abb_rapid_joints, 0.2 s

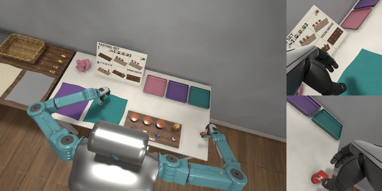R joints 48 96 -78 95 67 -20 34, 387 -586 905, 0 0 -100, 97 -24 0, 40, tips 15 19 124, 21 75 125, 4 74 125. L joints 65 61 -70 122 49 -64 45, 467 217 982, 0 0 -100, -94 33 0, 41, tips 15 -19 124, 21 -74 125, 4 -75 125. Torso joints 355. Base. Camera -17 -52 2051, 46 0 -89, 18 -98 10
T_ROB_R: MoveAbsJ [47.9,96.0,-78.2,95.3,67.1,-19.6,34.0], vmax, fine, tool0;
T_ROB_R: g_MoveTo 40.5;
T_ROB_R: Set_thumb [15.1,19.0,124.3];
T_ROB_R: Set_index [20.7,74.5,125.2];
T_ROB_R: Set_middle [3.9,74.4,125.0];
T_ROB_L: MoveAbsJ [64.8,60.6,-69.9,122.3,48.7,-64.0,44.9], vmax, fine, tool0;
T_ROB_L: g_MoveTo 40.6;
T_ROB_L: Set_thumb [15.2,-18.8,124.4];
T_ROB_L: Set_index [21.3,-74.1,125.4];
T_ROB_L: Set_middle [4.1,-74.8,124.8];
Set_torso [355.0];
Set_base [0.0,0.0,0.0];

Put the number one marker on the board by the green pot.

T_ROB_R: MoveAbsJ [46.9,93.8,-79.7,93.5,62.7,-17.6,38.0], vmax, fine, tool0;
T_ROB_R: g_MoveTo 36.0;
T_ROB_R: Set_thumb [15.1,20.0,124.3];
T_ROB_R: Set_index [20.7,73.5,125.2];
T_ROB_R: Set_middle [3.9,74.4,126.0];
T_ROB_L: g_MoveTo 40.2;
T_ROB_L: Set_thumb [15.5,-18.9,124.4];
T_ROB_L: Set_index [21.4,-74.9,125.4];
T_ROB_L: Set_middle [4.1,-75.3,124.9];
